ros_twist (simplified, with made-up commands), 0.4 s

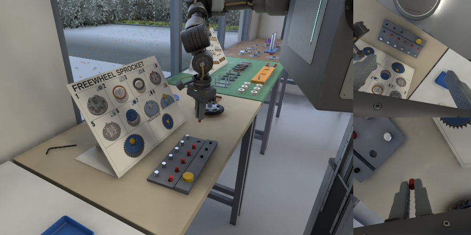R 366 -223 954, 0 0 -100, 72 -69 0, 9. L 317 16 1345, 0 0 -100, 0 100 0, 110. Base. Camera 296 588 1358, 17 -87 -45, -98 -19 0

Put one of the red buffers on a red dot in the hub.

right_twist: {linear: {x: 0.017, y: -0.243, z: 0.013}, angular: {x: 0.00, y: 0.00, z: 0.00}}
right_gripper: {position: 0.000}
left_twist: {linear: {x: 0.000, y: 0.000, z: 0.000}, angular: {x: 0.00, y: 0.00, z: 0.00}}
left_gripper: {position: 0.110}
cmd_vel: {linear: {x: 0.000, y: 0.000}, angular: {z: 0.000}}
